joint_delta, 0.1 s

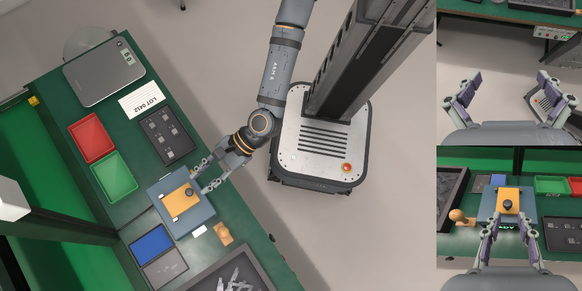R joints -12 11 75 -53 -35 87, 445 -424 862, 59 -56 -58, -69 -73 0, 36. L joints -20 37 106 59 -46 145, 460 268 996, 55 -40 -73, -57 -82 2, 106. Torso joints 937. Camera 624 -335 1784, -29 -7 -95, -20 98 -1

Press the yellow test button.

R486494515488494509500 L502498499498498499500
